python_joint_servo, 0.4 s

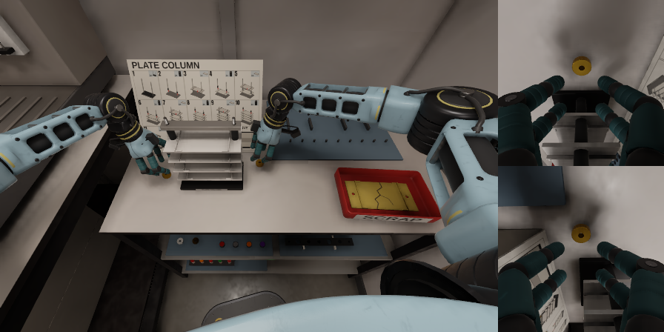R joints 86 41 -100 86 -84 64 57, 540 -153 66, 7 25 -97, -97 25 0, 35, tips 19 -26 131, 19 26 131, -19 26 131, -19 -26 131. L joints 85 31 -99 67 -75 73 17, 564 149 66, -7 -25 -97, 97 -26 0, 36, tips 18 26 132, 19 -26 131, -19 -26 131, -19 26 131. Torso joints 764. Base. Camera 127 -18 576, 58 -14 -80, -24 -97 0
right.servo_j([1.497, 0.722, -1.748, 1.498, -1.471, 1.119, 0.992])
right.gripper.move(0.035)
right.move_thumb(0.019, -0.026, 0.131)
right.move_index(0.019, 0.026, 0.131)
right.move_middle(-0.019, 0.026, 0.131)
right.move_ring(-0.019, -0.026, 0.131)
left.servo_j([1.478, 0.550, -1.721, 1.167, -1.309, 1.266, 0.295])
left.gripper.move(0.036)
left.move_thumb(0.018, 0.026, 0.132)
left.move_index(0.019, -0.026, 0.131)
left.move_middle(-0.019, -0.026, 0.131)
left.move_ring(-0.019, 0.026, 0.131)
torso.move(0.764)
base.move(0.000, 0.000, 0.000)

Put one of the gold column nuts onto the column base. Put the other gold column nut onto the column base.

right.servo_j([1.478, 0.692, -1.775, 1.465, -1.473, 1.079, 0.986])
right.move_thumb(0.019, -0.025, 0.131)
right.move_index(0.019, 0.025, 0.131)
left.servo_j([1.444, 0.525, -1.728, 1.136, -1.318, 1.236, 0.283])
